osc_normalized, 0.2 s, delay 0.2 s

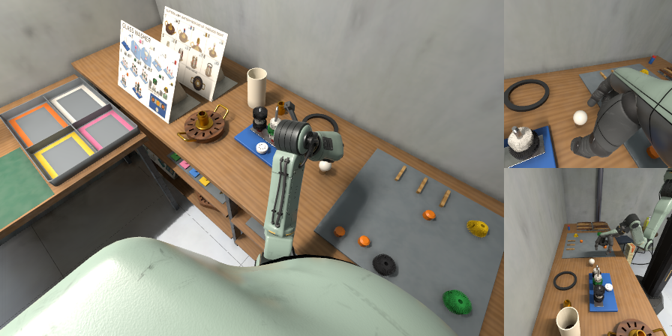R 576 213 174, 30 30 -91, 72 -69 0, 45, tips 19 12 149, 19 100 150, 8 53 89, -13 48 79. Base. Camera 83 48 767, 42 38 -82, 67 -74 0

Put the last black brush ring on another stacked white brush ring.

[-0.082, -0.290, -0.073, -0.001, 0.009, 0.057, 0.20, 0.000, 0.000, 0.000, 0.000, 0.000, 0.000, 0.000, 0.000, 0.000, 0.000, 0.000, 0.000, 0.000, 0.000, 0.000]
